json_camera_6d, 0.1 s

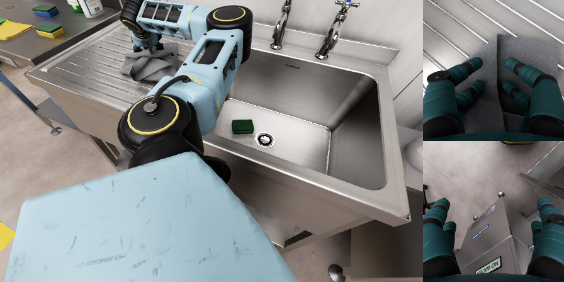R 427 301 109, 0 60 80, -34 -75 56, 112, tips 19 -66 131, 19 66 131, -19 66 131, -19 -66 131. L -242 -367 735, -15 -9 98, 97 -18 13, 28, tips 19 22 131, 19 -22 131, -19 -22 131, -19 22 131. Camera 1300, 0 -59 -80
{"right": {"position": [0.427, 0.301, 0.109], "rotation": [-0.940, 0.275, -0.204, -0.342, -0.754, 0.560], "gripper": 0.112, "thumb": [0.019, -0.066, 0.131], "index": [0.019, 0.066, 0.131], "middle": [-0.019, 0.066, 0.131], "ring": [-0.019, -0.066, 0.131]}, "left": {"position": [-0.242, -0.367, 0.735], "rotation": [-0.163, -0.981, -0.110, 0.975, -0.177, 0.135], "gripper": 0.028, "thumb": [0.019, 0.022, 0.131], "index": [0.019, -0.022, 0.131], "middle": [-0.019, -0.022, 0.131], "ring": [-0.019, 0.022, 0.131]}}

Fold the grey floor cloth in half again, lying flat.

{"right": {"position": [0.427, 0.300, 0.109], "rotation": [-0.940, 0.274, -0.204, -0.342, -0.755, 0.560], "gripper": 0.112, "thumb": [0.019, -0.066, 0.131], "index": [0.019, 0.066, 0.131], "middle": [-0.019, 0.066, 0.131], "ring": [-0.019, -0.066, 0.131]}, "left": {"position": [-0.244, -0.364, 0.738], "rotation": [-0.168, -0.980, -0.108, 0.975, -0.181, 0.129], "gripper": 0.028, "thumb": [0.019, 0.022, 0.131], "index": [0.019, -0.021, 0.131], "middle": [-0.019, -0.022, 0.131], "ring": [-0.019, 0.022, 0.131]}}
